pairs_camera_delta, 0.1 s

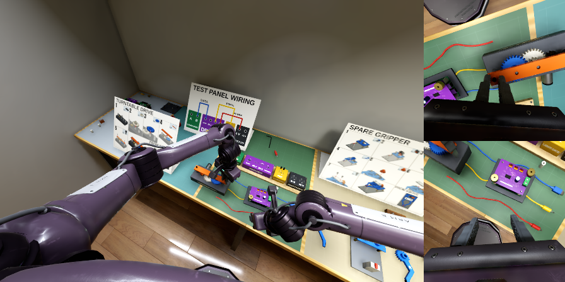R 182 284 626, -5 35 94, 99 -9 9, 60. L 64 178 774, 0 67 74, -65 -57 51, 15. Base. Camera 779, 0 -67 -75

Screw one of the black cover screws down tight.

R: rotation rx=+0.1 ry=-0.1 rz=+0.0 | L: position x=+0 y=+0 z=+0 rotation rx=+0.0 ry=+0.1 rz=+0.1 grip=-15 | base forward=+0 left=+0 turn_left=+0.0
